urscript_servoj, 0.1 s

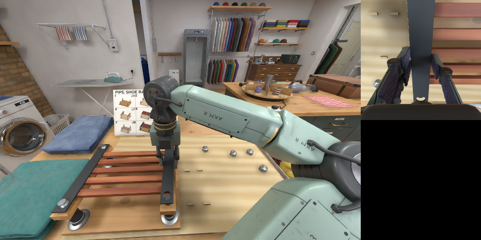R joints 86 112 -58 126 -53 101 66, 524 -77 169, 0 -1 -100, 28 96 -1, 36. Torso joints 618. Base. Camera 241 -28 510, 81 -26 -52, -31 -95 0
servoj([1.5018, 1.9476, -1.0040, 2.2002, -0.9261, 1.7654, 1.1515])
rq_move(179)
set_torso([0.618])
set_base([0.000, 0.000, 0.0000])

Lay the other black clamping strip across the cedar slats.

servoj([1.5078, 1.9387, -1.0027, 2.2029, -0.9277, 1.7627, 1.1477])
rq_move(255)
